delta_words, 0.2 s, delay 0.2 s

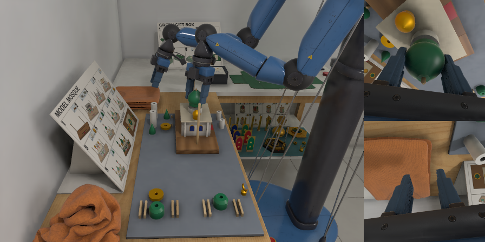R -112 446 1096, -33 94 -7, 21 0 -98, 40. L 60 417 881, -11 99 -13, 73 0 -68, 57. Base. Camera 574, 1 51 86, 100 -2 0

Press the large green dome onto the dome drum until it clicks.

L down 15 tipaway 0 close 10 B500500500
